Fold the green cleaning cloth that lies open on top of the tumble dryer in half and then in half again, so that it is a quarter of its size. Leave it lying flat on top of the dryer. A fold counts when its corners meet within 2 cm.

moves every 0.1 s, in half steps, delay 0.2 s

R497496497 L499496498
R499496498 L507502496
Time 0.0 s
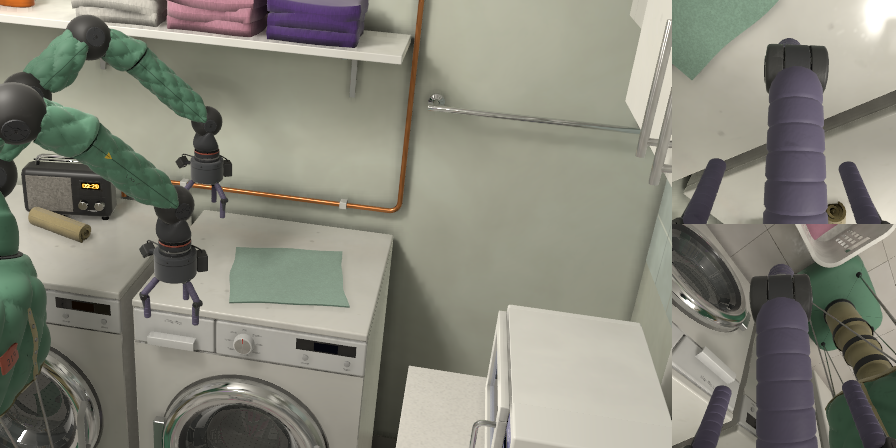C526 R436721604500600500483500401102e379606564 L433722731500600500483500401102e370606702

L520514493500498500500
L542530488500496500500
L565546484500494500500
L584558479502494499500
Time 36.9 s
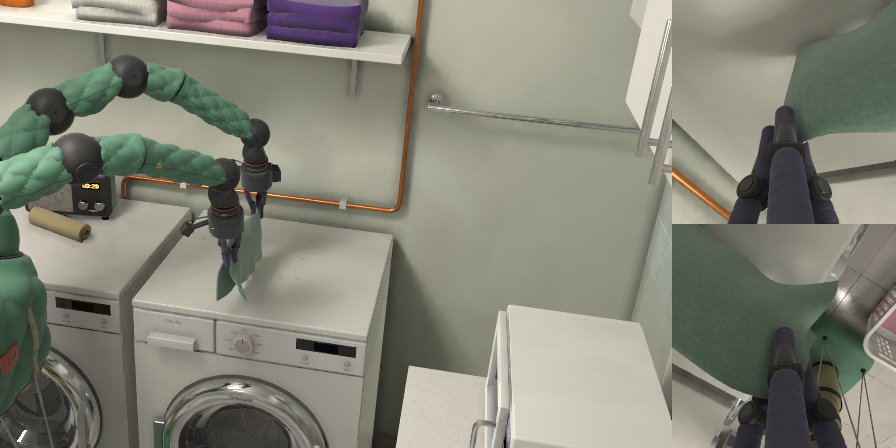C526 R453728678503597522577511438013e388642609 L464728745503598519483519403009e390627703

hold
hold
hold
hold
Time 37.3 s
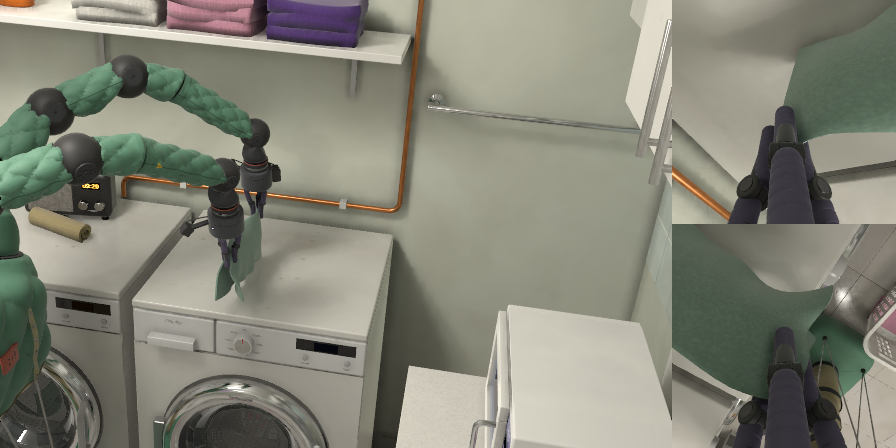C526 R453728678503597522577511438013e388642609 L464728746503598519483519403009e390627703

hold
hold
hold
hold
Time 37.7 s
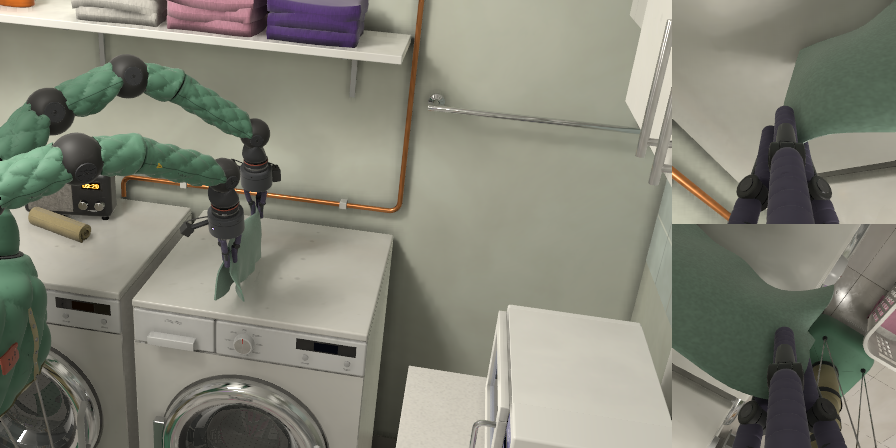C526 R453728678503597522577511438013e388642609 L464728746503598519483519403009e390627703

hold
hold
hold
hold
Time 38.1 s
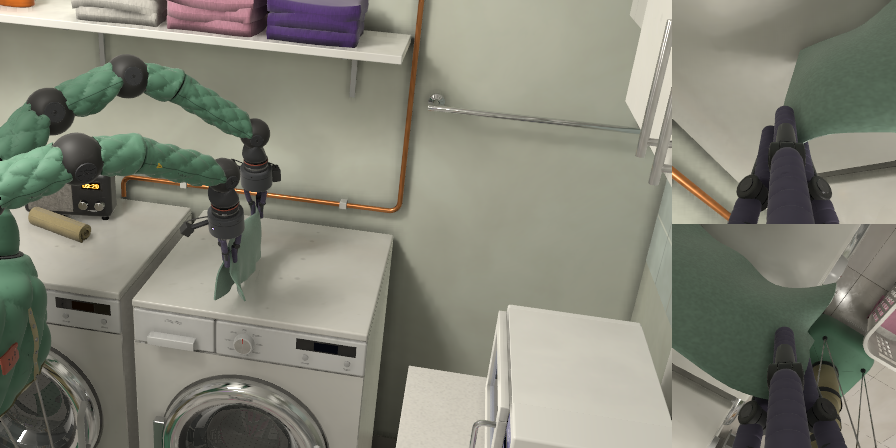C526 R453728678503597522577511438013e388642609 L464728746503598519483519403009e390627703

hold
hold
hold
hold
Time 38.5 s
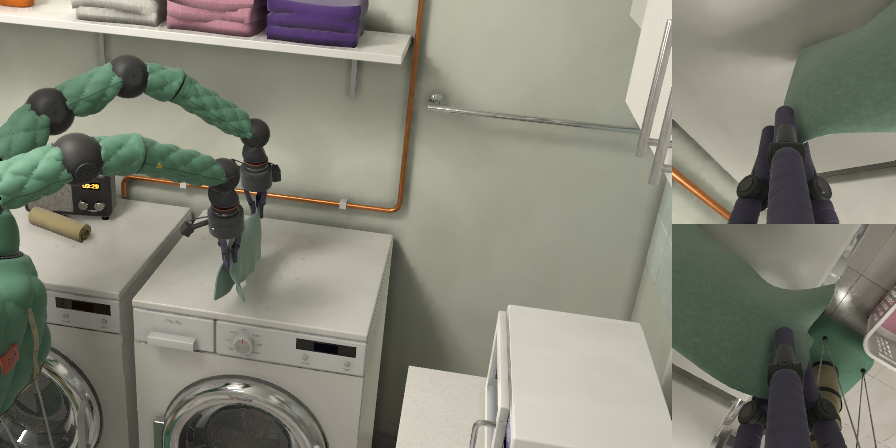C526 R453728678503597522577511438013e388642609 L464728746503598519483519403009e390627703

hold
hold
hold
hold
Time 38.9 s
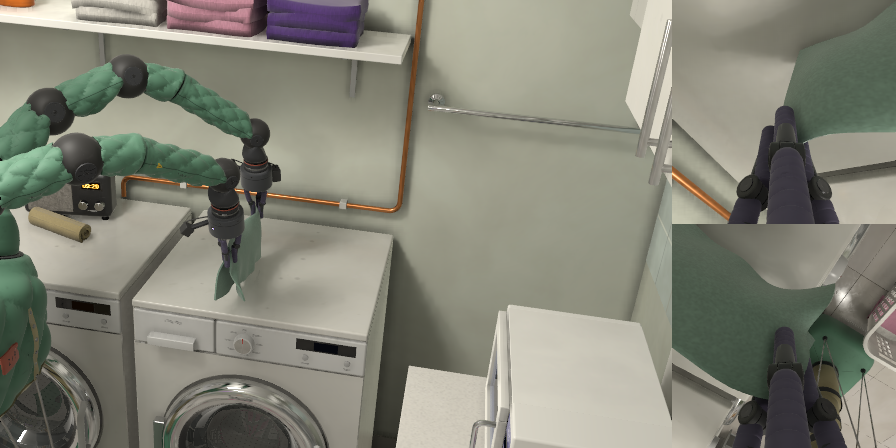C526 R453728678503597522577511438013e388642609 L464728746503598519483519403009e390627703

hold
hold
hold
R496498498 L495496504
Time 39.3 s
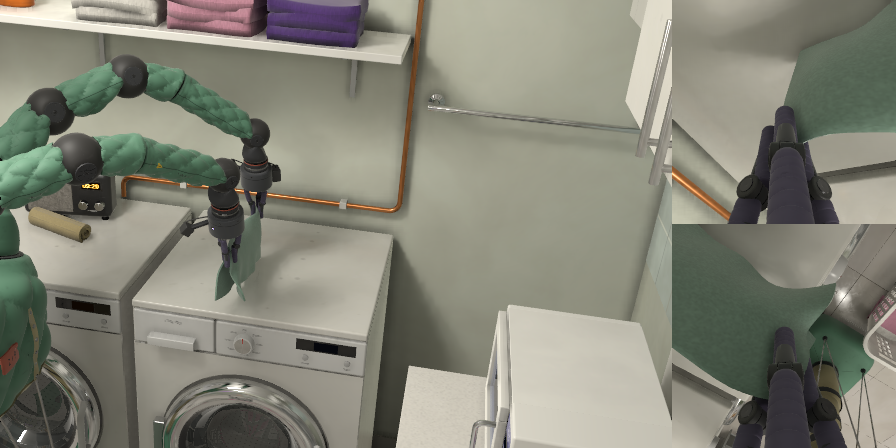C526 R453728678503597522577511438013e388642609 L464728746503598519483519403009e390627703

R490508506498500491500 L486504512501498492500
R482518515496500483500 L471516522499498483500
R468530524494500471500 L452528533497500471500
R453538529493500464500 L437536537495500463500
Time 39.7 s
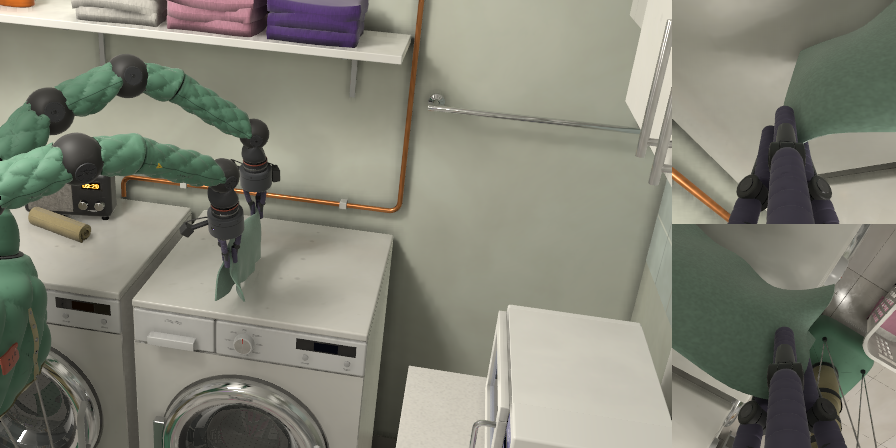C526 R453729679505597522578510438013e388642609 L464728746505598519484519403009e390627703

R438542526494500458500 L426538533494500458500e433466541
R427540519494500455500 L422536526494500455500
R434532511495498463500 L432528515495498463500
R444524505497498471500 L445520509498498470500
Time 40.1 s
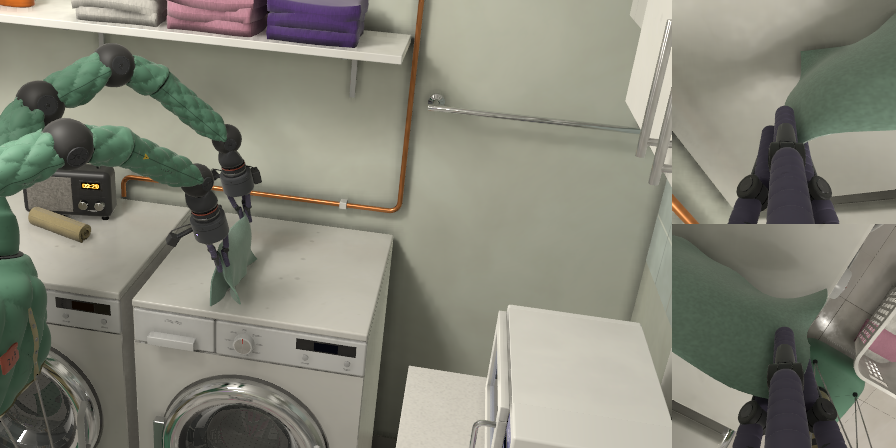C526 R447735683523596518577493437013e382637613 L455735751523596515487518403009e381622708

R456518500498498478500 L460514505499498477500
R462518498497500481500 L466514503499498480500
R465516498496500483500 L467514501499500483500
R463518497496500483500 L466514503499498483500e473522502
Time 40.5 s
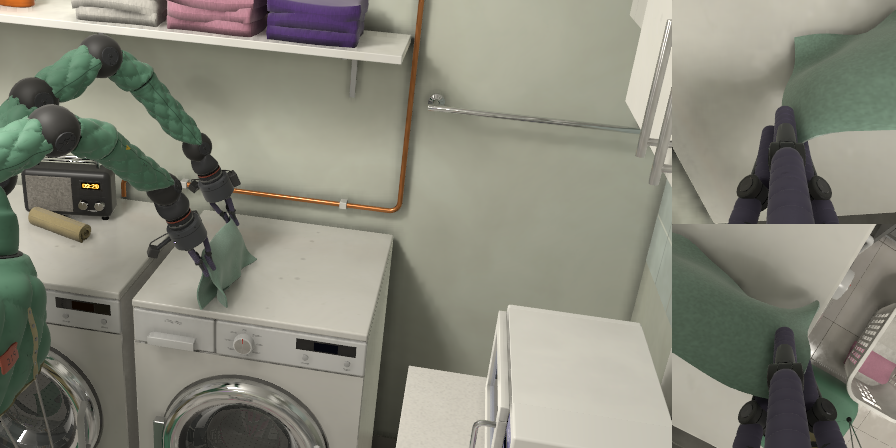C526 R439740685538591516576479438013e376632616 L447739752539591513490518402009e373619712

R464518494496500483500 L464514501499500483500e468532493
R464522491497500481500e472516516 L465516498497498481500
R464522491497500481500 L465518495499500480500
R463524490497500481500 L464520494499498480500
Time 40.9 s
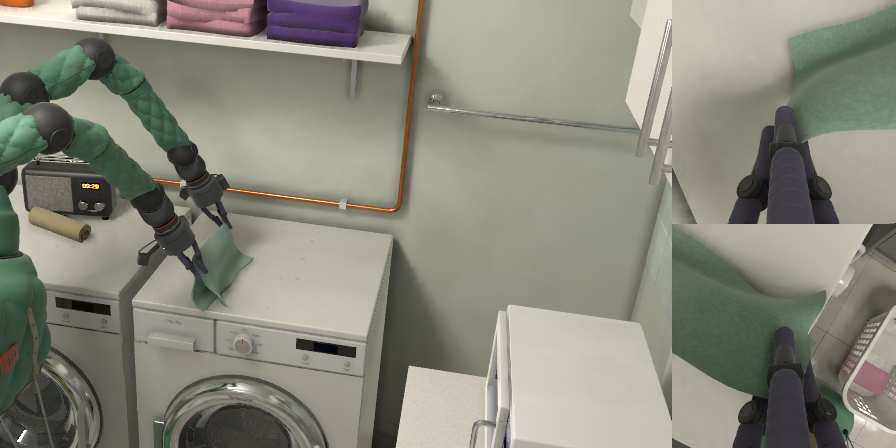C526 R434743685547587514573471438013e372631619 L442743753546588511492517402009e369620712

R456528488496500477500 L457526492498500476500
R447534487495500473500 L450530490497500471500
R438538482496500470500 L442534486496500470500
R434540477494500471500 L438534482497498471500
